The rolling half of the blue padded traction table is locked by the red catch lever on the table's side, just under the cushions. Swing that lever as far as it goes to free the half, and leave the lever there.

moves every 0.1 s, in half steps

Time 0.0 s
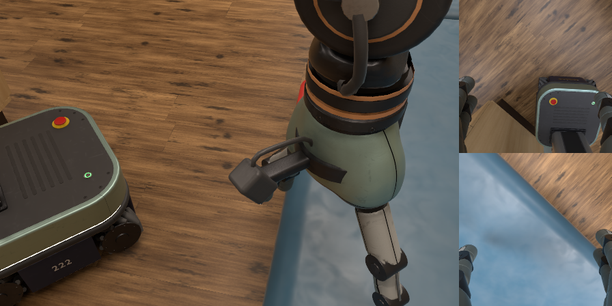C546 R516585298500600500448500586126t500425646i512574647m488574647e449507335 L417593543500600500552500414126t500575645i512426647m488426647e353561505

R496496502 L498498501
R488492503498502505500
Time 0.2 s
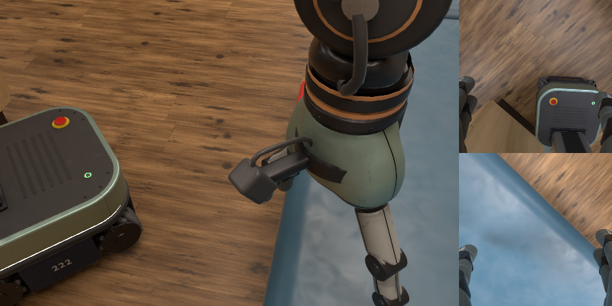C546 R516585298499600500448499586126t500425646i512574647m488574647e448506335 L417593544500600500552500414126t500575645i512426647m488426647e353561505

R474486505494502511500
R460484508490504522500
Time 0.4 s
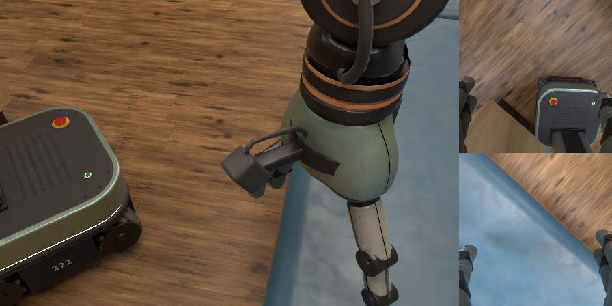C546 R513583298494600497449499586126t500425646i512574647m488574647e447505333 L417593543500600500552500414126t500575645i512426647m488426647e353561505

R450488515486506528500t500501500i500499500m500499500
R448496520483506531500t500502500
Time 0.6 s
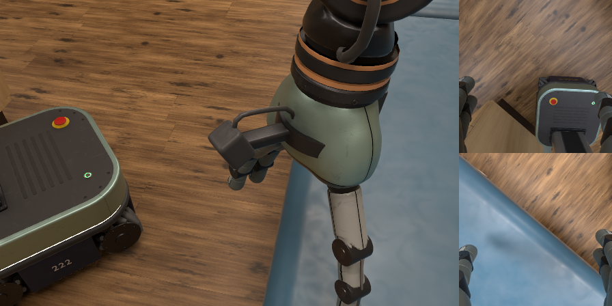C546 R508583299484598492451499587126t500426646i512573647m488573647e446504332 L417593543500600500552500414126t500575645i512426647m488426647e353561505

R446504516479504533500t500510503i500493502m500493502
R444512517476504532500t500504500i500496500m500496500
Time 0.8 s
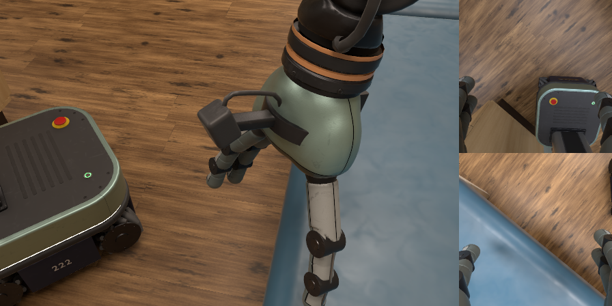C546 R502584301473595485453500588123t500430647i512570648m488570648e445505332 L417593544500600500552500414126t500575645i512426647m488426647e353561505

R446518516473502529500t500504499i500495499m500495499
R445528514470500526500t500507498i500491499m500491499
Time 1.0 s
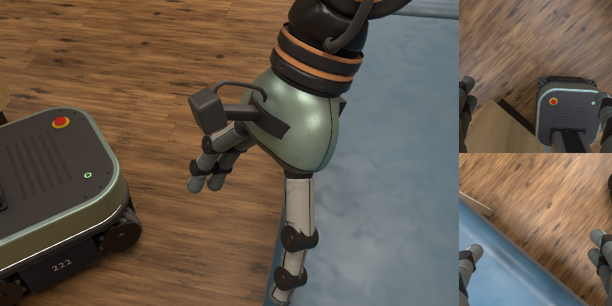C546 R497586302464590476453504588117t500432646i512567647m488567647e445508332 L417593544500600500552500414126t500575645i512426647m488426647e353561505

R449540517468498522500t500504501i500498501m500498501
R452554525467494518500t500512502i500491502m500491502
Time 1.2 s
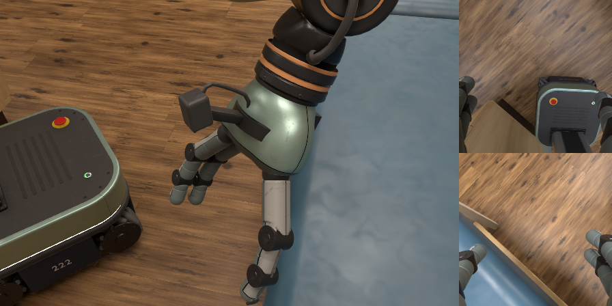C546 R492591303457584465451511587111t500436646i512564648m488564648e443513334 L417593543500600500552500414126t500575645i512426647m488426647e353561505

R457564531466488512500t500503500i500495500m500495500
R465574541467484503500t500507499i500492499m500492499
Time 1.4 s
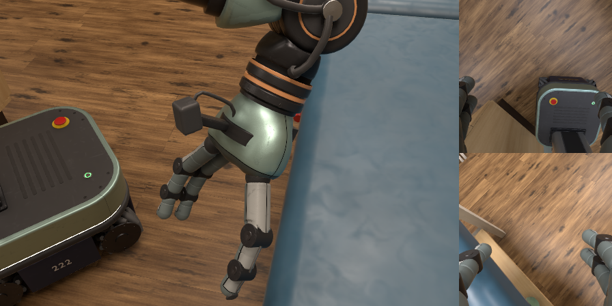C546 R488598306456577454447519582100t500441647i512558648m488558648e441520336 L417593543500600500552500414126t500575645i512426647m488426647e353561505

R473584550468480496500t500505498i500493498m500493498
R490584558471478488500t500507499i500491499m500491499
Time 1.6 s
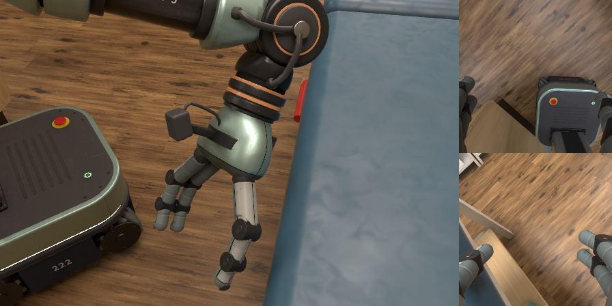C546 R486607311462572443442529576092t500445646i512554647m488554647e437528340 L417593543500600500552500414126t500575645i512426647m488426647e353561505

R503578564475476482500t500506499i500490499m500490499
R515566567480474478500t500507500i500488500m500488500
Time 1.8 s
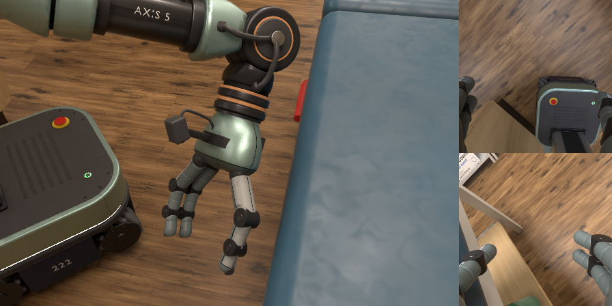C546 R487614318471570434438539568082t500448645i512548646m488548646e433537346 L417593544500600500552500414126t500575645i512426647m488426647e353561505

R519558572483474475500t500507500i500494500m500494500
R524552579487474473500t500507500i500489500m500489500
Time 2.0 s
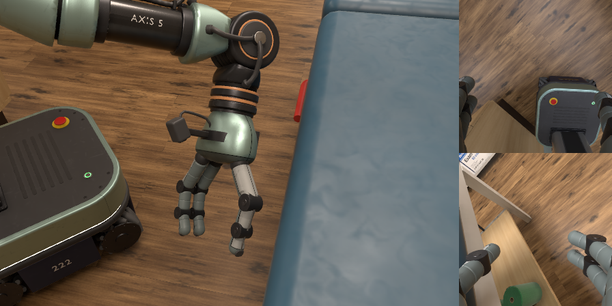C546 R490620325484568428436548560073t500453646i512543647m488543647e430544352 L417593544500600500552500414126t500575645i512426647m488426647e353561505

R527542580488474472500t500507500i500494500m500494500
R531532585488474470500t500507500i500488500m500488500
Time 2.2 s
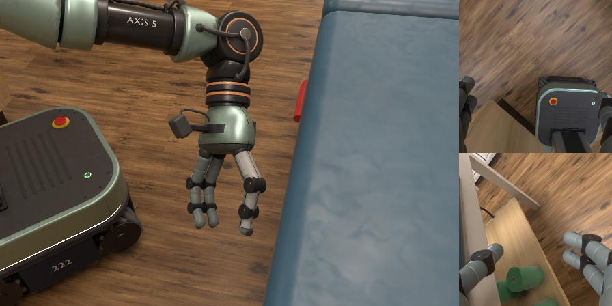C546 R493625334497566425436557552064t500457646i512538647m488538647e427549358 L417593544500600500552500414126t500575645i512426647m488426647e353561505

R532524586489476470500t500508500i500494500m500494500
R534520590490476472500t500512500i500489500m500489500
